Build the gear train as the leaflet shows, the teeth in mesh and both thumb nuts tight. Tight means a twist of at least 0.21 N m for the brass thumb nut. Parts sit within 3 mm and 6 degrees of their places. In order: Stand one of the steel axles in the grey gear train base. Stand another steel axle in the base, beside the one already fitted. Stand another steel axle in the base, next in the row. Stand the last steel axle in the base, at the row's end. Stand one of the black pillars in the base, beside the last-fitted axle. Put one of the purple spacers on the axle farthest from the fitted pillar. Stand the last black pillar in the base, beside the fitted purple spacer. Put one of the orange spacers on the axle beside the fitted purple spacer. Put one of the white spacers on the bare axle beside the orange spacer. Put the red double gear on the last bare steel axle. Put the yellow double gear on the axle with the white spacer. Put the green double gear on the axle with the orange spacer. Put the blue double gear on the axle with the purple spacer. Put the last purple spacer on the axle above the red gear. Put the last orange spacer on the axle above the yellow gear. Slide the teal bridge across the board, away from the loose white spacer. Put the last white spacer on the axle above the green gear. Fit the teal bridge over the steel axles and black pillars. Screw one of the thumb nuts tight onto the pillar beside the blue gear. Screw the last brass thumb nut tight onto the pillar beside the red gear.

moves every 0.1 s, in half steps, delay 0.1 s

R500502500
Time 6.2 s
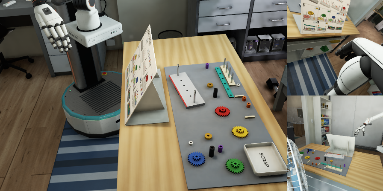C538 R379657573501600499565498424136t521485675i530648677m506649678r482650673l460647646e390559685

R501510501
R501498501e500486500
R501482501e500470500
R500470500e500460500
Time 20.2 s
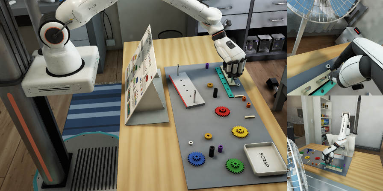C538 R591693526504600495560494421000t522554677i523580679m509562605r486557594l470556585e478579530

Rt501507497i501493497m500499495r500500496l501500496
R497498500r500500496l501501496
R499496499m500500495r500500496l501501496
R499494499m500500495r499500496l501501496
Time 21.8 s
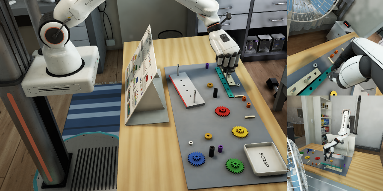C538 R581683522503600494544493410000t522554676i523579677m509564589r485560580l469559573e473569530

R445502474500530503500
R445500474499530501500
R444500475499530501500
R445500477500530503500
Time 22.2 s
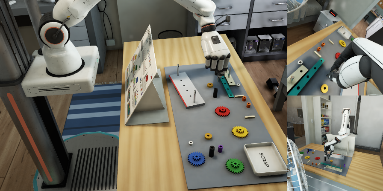C538 R570683516502600494523493403000t522554676i523579677m509565589r485560580l469559572e471565529

R447500478500530503500
R445502477499530501500
R445502477499532501500
R445502474500532503500
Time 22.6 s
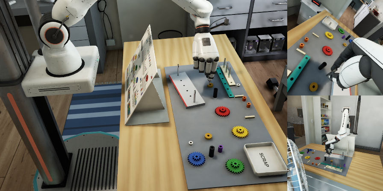C538 R558682512501600493500493400000t522554676i523579677m509565589r485560580l469559572e469562528

R448500474500530503500
R447500475499530501500
R447504478499528501500
R454510479501526501500
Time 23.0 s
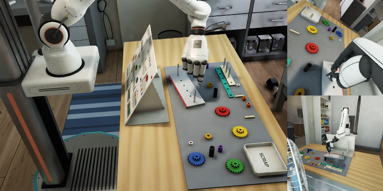C538 R547682506499600493477493403000t522554676i523579677m509565589r485560580l469559572e467560526

R461516480501522501500
R475524485500514503500
R487528493499506501500
R497520497
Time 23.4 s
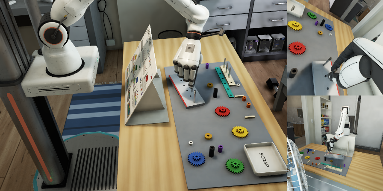C538 R539685503498600494463494408000t522554676i523579677m509565589r485560580l469559572e467559524

hold
R499500499
hold
hold
R494502497499502501500
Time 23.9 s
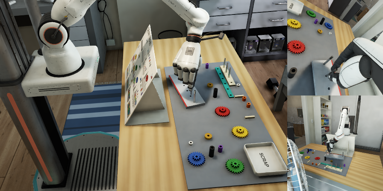C538 R538688502497600493462493408000t522554676i523579677m509565589r485560580l469559572e468561524

R491504498
R494508497497500500500
R497508500
R499510499
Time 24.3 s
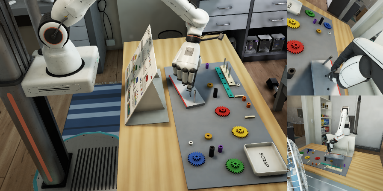C538 R537688502497600492461492408000t522554676i523579677m509565589r485560580l469559572e469561524

R499508499
R499508499
R497508500
R499508499
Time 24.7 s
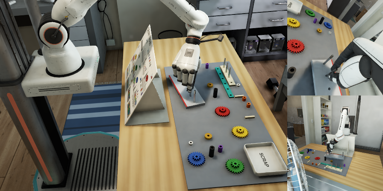C538 R537690502497600492461491408000t522554676i523579677m509565589r485560580l469559572e469562524

R499508499
R499508499
R499508499t501505499i500496499
R499506499t500502500i500499500
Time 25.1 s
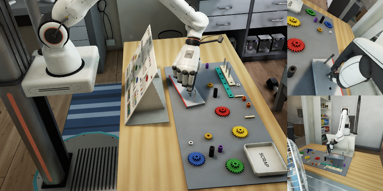C538 R537692502497600492461491408000t522554676i523579677m509565589r485560580l469559572e470563524

R499504499t500499500i500501500
hold
Rt500498500i500502500
Rt500497500i500503500
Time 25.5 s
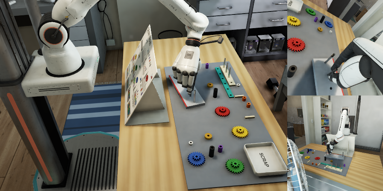C538 R538693502497600492461491408000t521552676i523580678m509565589r485560580l469559572e470563524

Rt500493500i499507500m500499502r500499502l500499502
Rt500493500i499507500m500501505r501496504l500500504
Rm500499507r500498508l500498504
Rm500498511r500499506l501497508
